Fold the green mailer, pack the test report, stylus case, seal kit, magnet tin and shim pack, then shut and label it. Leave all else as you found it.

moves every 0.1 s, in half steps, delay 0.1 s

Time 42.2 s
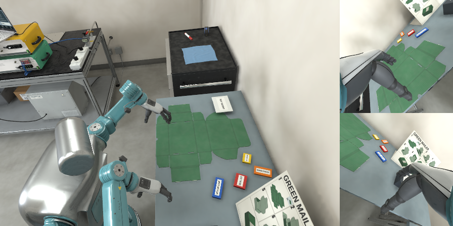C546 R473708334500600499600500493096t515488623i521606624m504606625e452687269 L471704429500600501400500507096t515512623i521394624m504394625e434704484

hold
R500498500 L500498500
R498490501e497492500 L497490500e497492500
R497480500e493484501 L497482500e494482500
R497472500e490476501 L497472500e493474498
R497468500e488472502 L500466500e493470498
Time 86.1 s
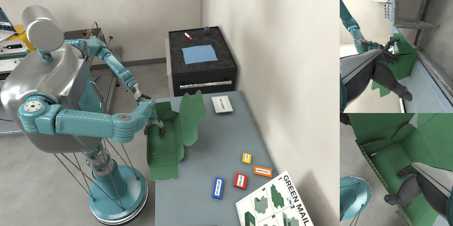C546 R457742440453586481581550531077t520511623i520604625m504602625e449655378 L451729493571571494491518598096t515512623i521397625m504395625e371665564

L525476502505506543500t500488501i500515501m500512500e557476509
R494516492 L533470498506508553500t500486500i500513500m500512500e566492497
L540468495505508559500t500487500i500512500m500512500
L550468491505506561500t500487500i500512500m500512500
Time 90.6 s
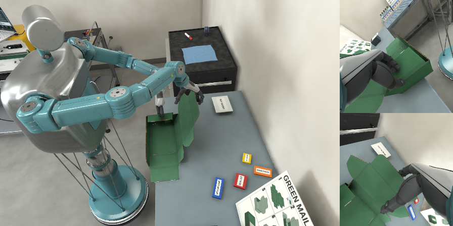C546 R509686444478597494594523525096t515488623i521606624m504606625e452630383 L471727469501600499490501600032t515476624i521429626m504430625e416676537

R416488490506500479500
R414492492506500476500 Li500501499
R414494492505500485500e494482456
R418494493503500495500e494484468
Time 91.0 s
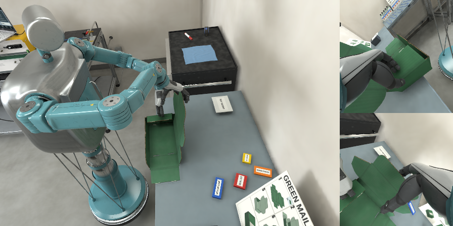C546 R492683442491600497596509526096t515488623i521606624m504606625e452625367 L470727469501600500490500600031t515476624i521431625m504430625e416676537

R421494494e495484478 Li499498500
R435496495
R466498497 Li500498501
Lm501499500
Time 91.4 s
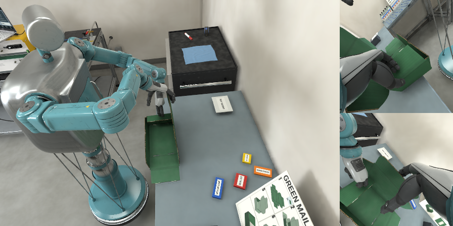C546 R476681440494600499596506526096t515487623i521606624m504606625e450622362 L470727470501600500490500600031t515476624i521431625m504430625e416676538

R500500500 Li500498501
R500500500 Li500498501
hold
Lm499500500
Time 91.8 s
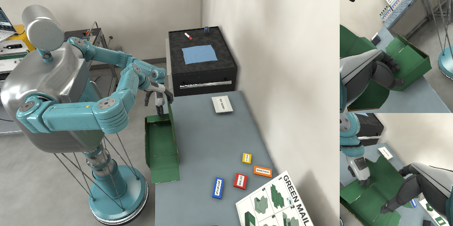C546 R475681440494600498596507526096t515487623i521606624m504606625e450622362 L470727470501600500490500600032t515476624i521430626m505429625e416676537

Ri500499500 Li500498500
hold
hold
Li501498500
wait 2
Ri500500501
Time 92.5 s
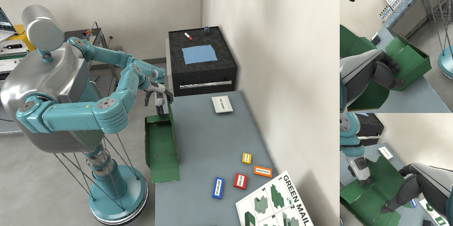C546 R475681440494600498596507526096t515487623i521605624m504606625e450622362 L470727470501600500490500600032t515476624i521430625m504429625e416676537

hold
hold
hold
hold
